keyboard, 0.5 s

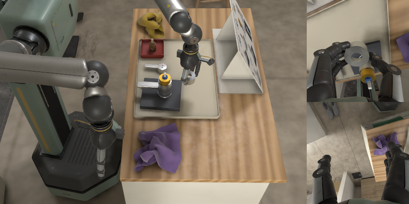R -157 986 558, 0 100 0, 21 0 98, 126, tips 0 -75 145, 23 74 147, 0 74 147, -23 74 147. L 122 1169 1011, 1 100 0, -41 0 -91, 49, tips 0 31 144, 23 -26 146, 0 -35 147, -23 -27 146. Base. Camera 1301, -2 80 60, 100 2 0

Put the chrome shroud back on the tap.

L> a81 r63 s3 e5 x15
